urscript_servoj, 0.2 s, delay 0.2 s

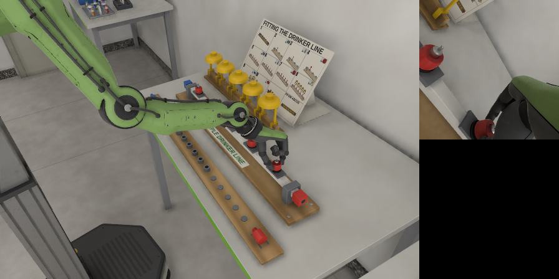R joints 13 26 58 -36 2, 514 -474 100, -5 -41 -91, 99 -13 0, 11, tips 14 28 124, 15 66 125, 6 43 67, -10 40 59. Torso joints 937. Base. Camera -48 -939 786, 45 63 -63, 78 -62 -7
servoj([0.2187, 0.4533, 1.0174, -0.6230, 0.0278])
rq_move(225)
set_thumb([0.014, 0.028, 0.124])
set_index([0.015, 0.066, 0.125])
set_middle([0.006, 0.043, 0.067])
set_ring([-0.010, 0.040, 0.059])
set_torso([0.937])
set_base([0.000, 0.000, 0.0000])

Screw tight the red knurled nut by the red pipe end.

servoj([0.2659, 0.4547, 0.9788, -0.7099, 0.2501])
rq_move(255)
set_thumb([0.017, 0.045, 0.119])
set_index([0.017, 0.051, 0.121])
set_middle([0.006, 0.043, 0.064])
set_ring([-0.010, 0.041, 0.057])
set_base([0.000, 0.000, -0.0002])
